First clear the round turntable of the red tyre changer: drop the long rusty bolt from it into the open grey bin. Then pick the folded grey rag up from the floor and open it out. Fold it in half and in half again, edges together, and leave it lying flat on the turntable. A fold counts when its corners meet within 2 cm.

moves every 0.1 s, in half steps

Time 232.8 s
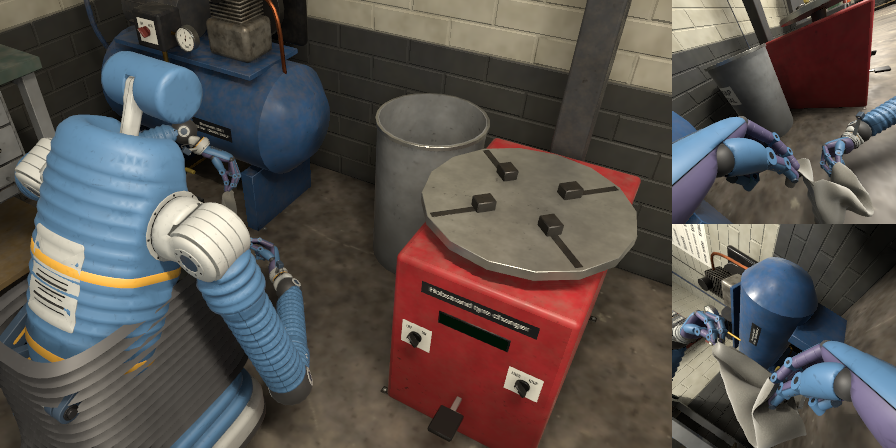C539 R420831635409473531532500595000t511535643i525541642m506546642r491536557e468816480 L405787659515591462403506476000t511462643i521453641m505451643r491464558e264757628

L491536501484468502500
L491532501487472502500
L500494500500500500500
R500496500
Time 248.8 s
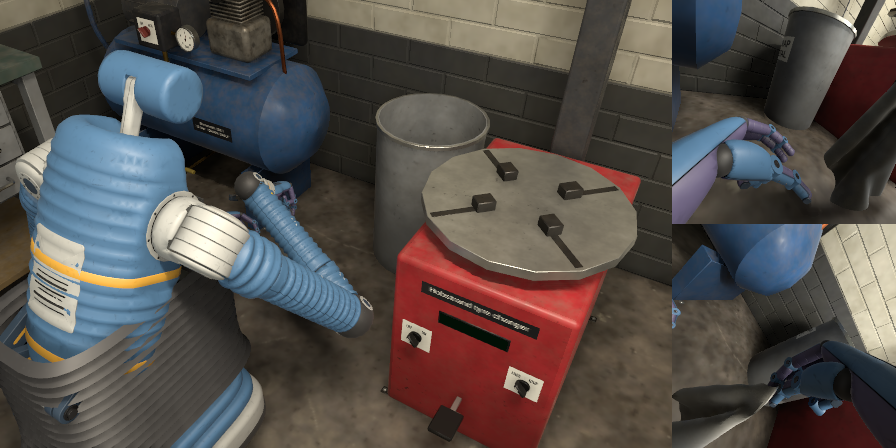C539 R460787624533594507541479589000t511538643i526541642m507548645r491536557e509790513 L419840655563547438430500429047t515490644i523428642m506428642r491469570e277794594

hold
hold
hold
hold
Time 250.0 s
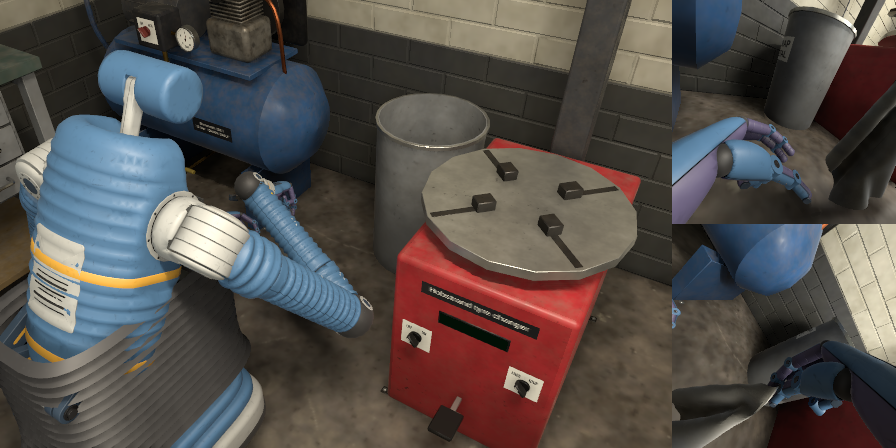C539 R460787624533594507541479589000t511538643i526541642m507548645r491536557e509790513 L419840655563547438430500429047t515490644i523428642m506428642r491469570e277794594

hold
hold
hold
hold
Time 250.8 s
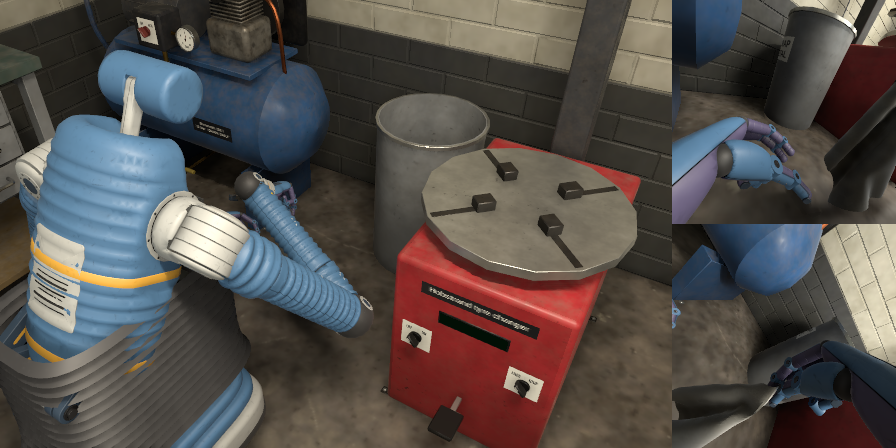C539 R460787624533594507541479589000t511538643i526541642m507548645r491536557e509790513 L419840655563547438430500429047t515490644i523428642m506428642r491469570e277794594

hold
hold
hold
hold
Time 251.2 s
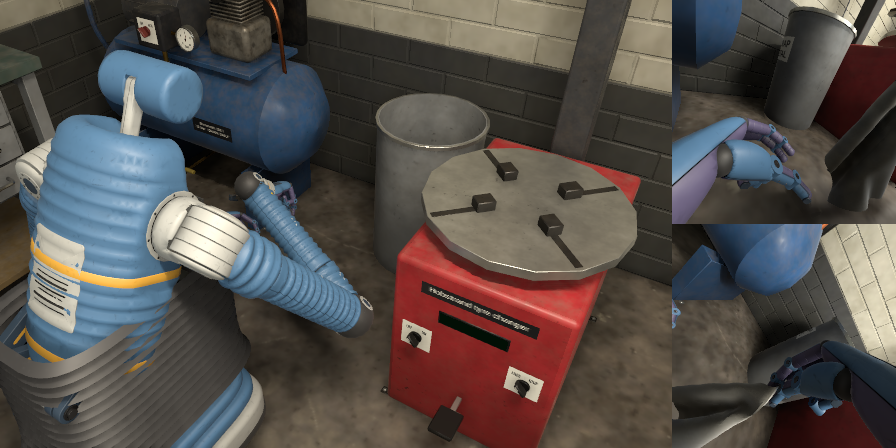C539 R460787624533594507541479589000t511538643i526541642m507548645r491536557e509790513 L419840655563547438430500429047t515490644i523428642m506428642r491469570e277794594

hold
hold
hold
hold
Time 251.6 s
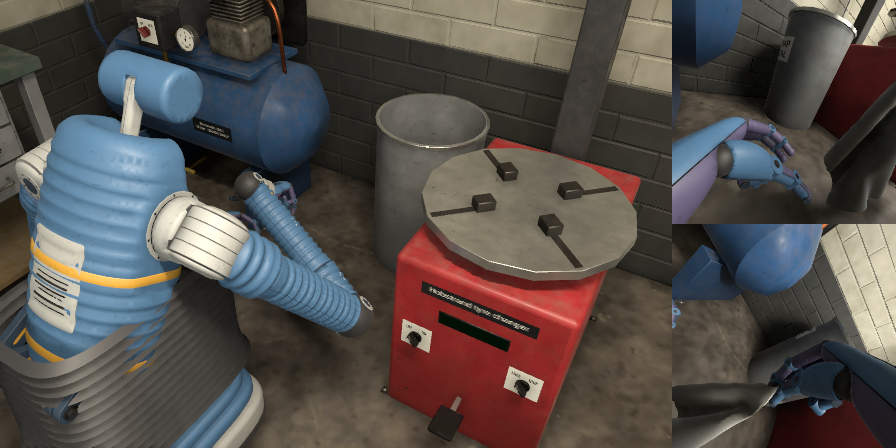C539 R460787624533594507541479589000t511538643i526541642m507548645r491536557e509790513 L419840655563547438430500429047t515490644i523428642m506428642r491469570e277794594

hold
hold
hold
hold
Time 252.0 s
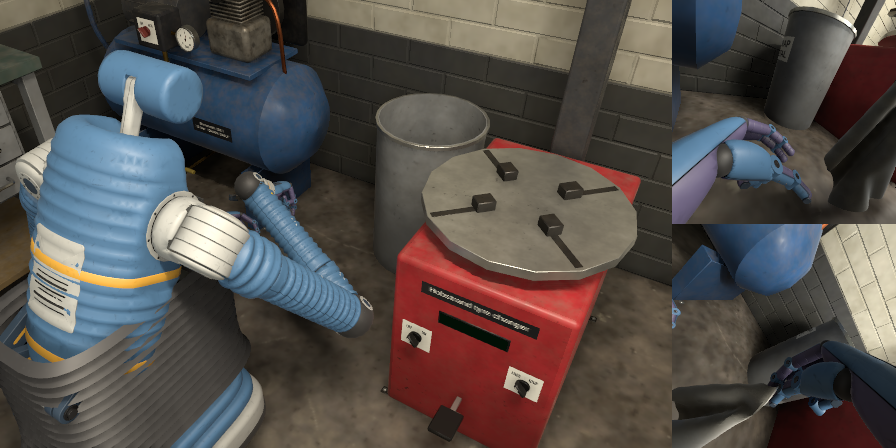C539 R460787624533594507541479589000t511538643i526541642m507548645r491536557e509790513 L419840655563547438430500429047t515490644i523428642m506428642r491469570e277794594

hold
hold
hold
hold
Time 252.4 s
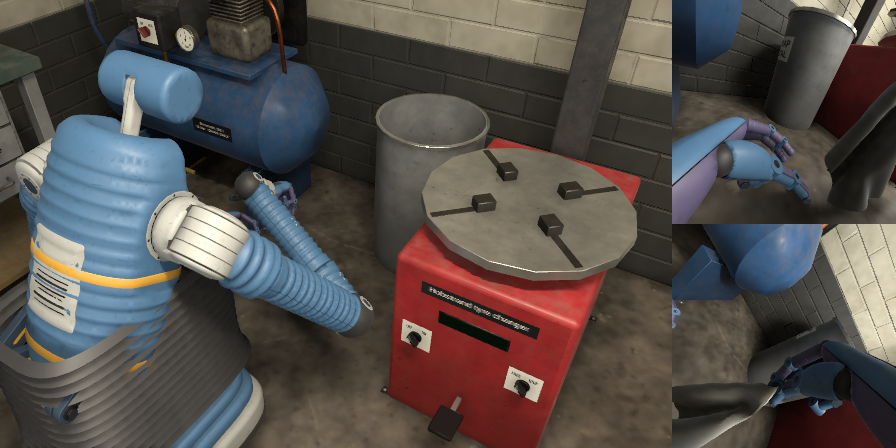C539 R460787624533594507541479589000t511538643i526541642m507548645r491536557e509790513 L419840655563547438430500429047t515490644i523428642m506428642r491469570e277794594

hold
hold
hold
hold
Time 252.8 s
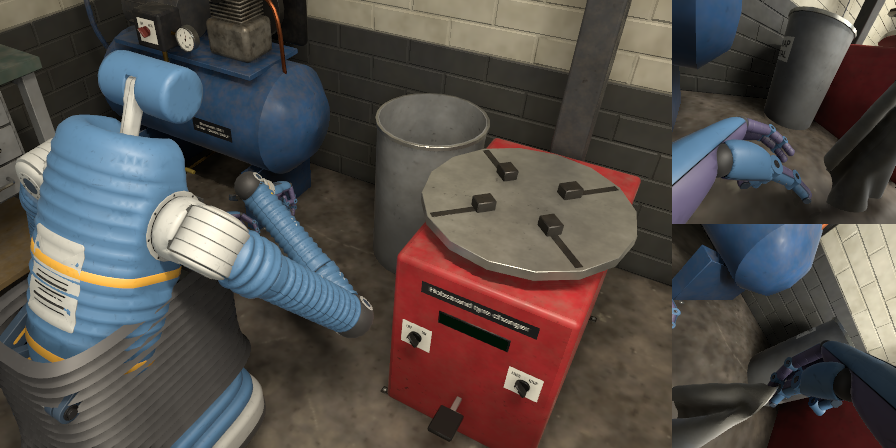C539 R460787624533594507541479589000t511538643i526541642m507548645r491536557e509790513 L419840655563547438430500429047t515490644i523428642m506428642r491469570e277794594

hold
hold
hold
hold
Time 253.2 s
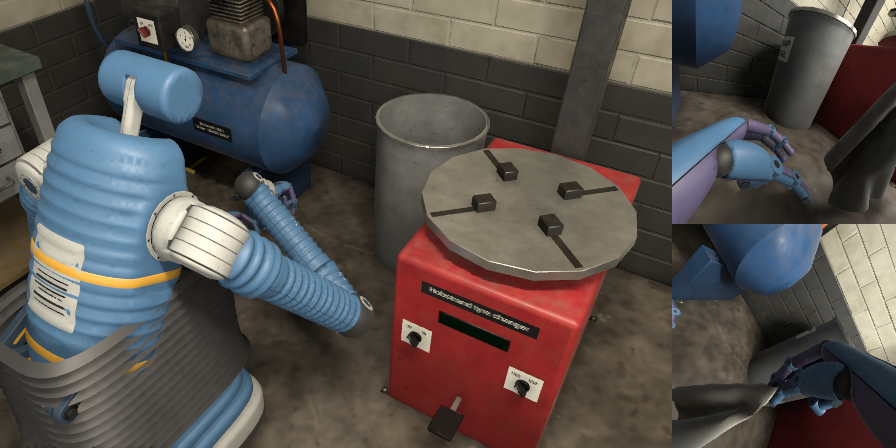C539 R460787624533594507541479589000t511538643i526541642m507548645r491536557e509790513 L419840655563547438430500429047t515490644i523428642m506428642r491469570e277794594

hold
hold
hold
hold
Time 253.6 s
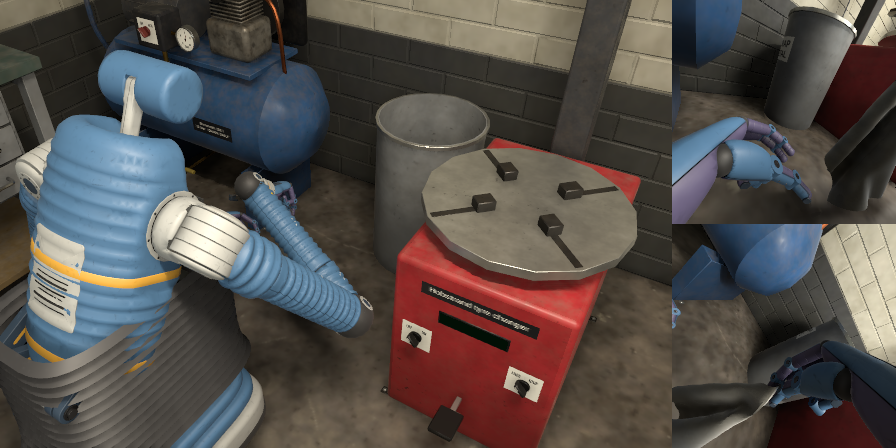C539 R460787624533594507541479589000t511538643i526541642m507548645r491536557e509790513 L419840655563547438430500429047t515490644i523428642m506428642r491469570e277794594

hold
hold
hold
hold
hold
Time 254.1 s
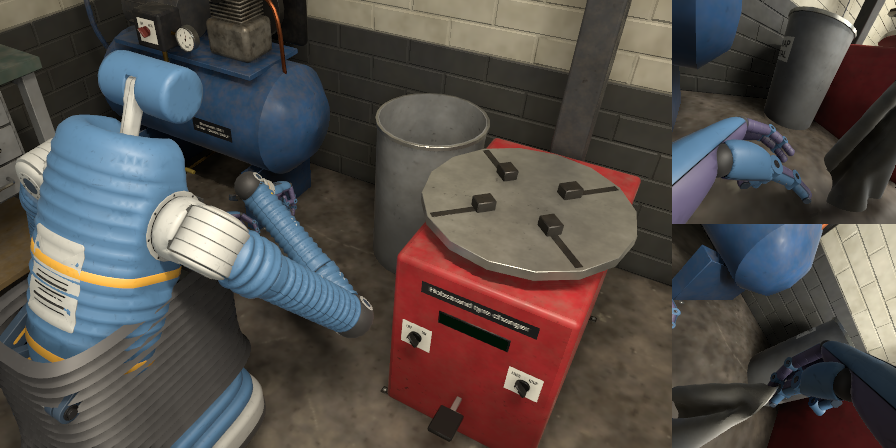C539 R460787624533594507541479589000t511538643i526541642m507548645r491536557e509790513 L419840655563547438430500429047t515490644i523428642m506428642r491469570e277794594

hold
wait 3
Re479516491
Re450540481
Re429554474
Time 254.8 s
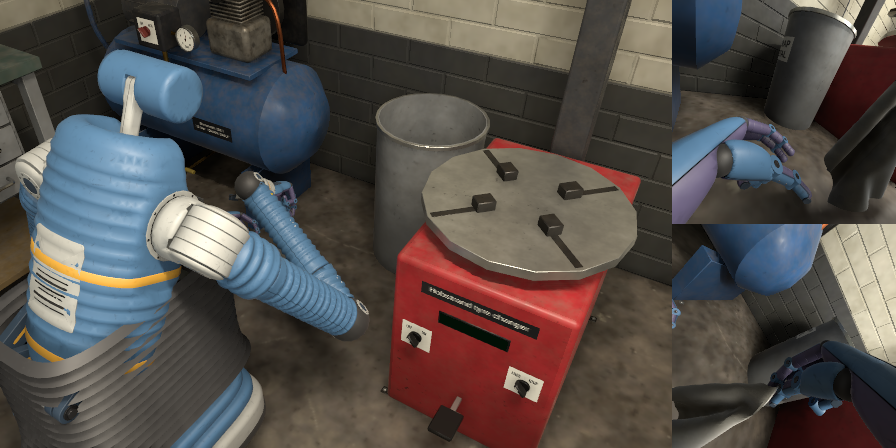C539 R460787624532594507541480589000t511538643i526541642m507548645r491536557e504793512 L419840655563547438430500429047t515490644i523428642m506428642r491469570e277794594

Re421556474
Re416552475
Re412550475
Re408546477
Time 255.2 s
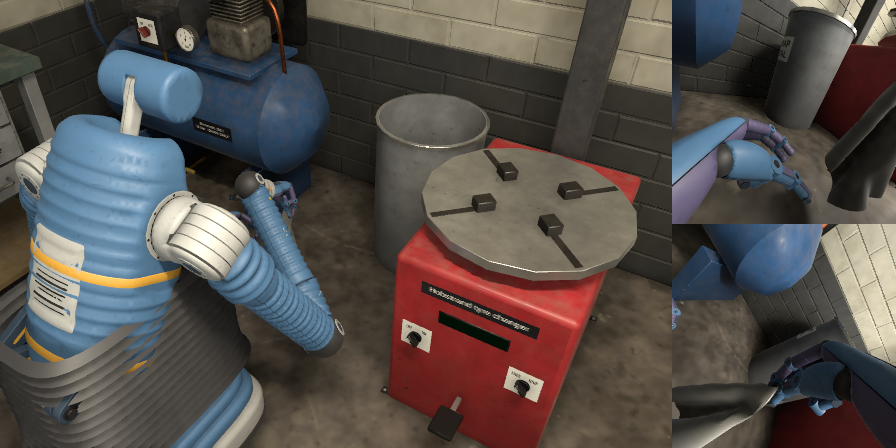C539 R460787624532595507541480589000t511538643i526541642m507548645r491536557e486804507 L419840655563547438430500429047t515490644i523428642m506428642r491469570e277794594

Re406542478
Re403536480
R499496498e399532482
Re396528484
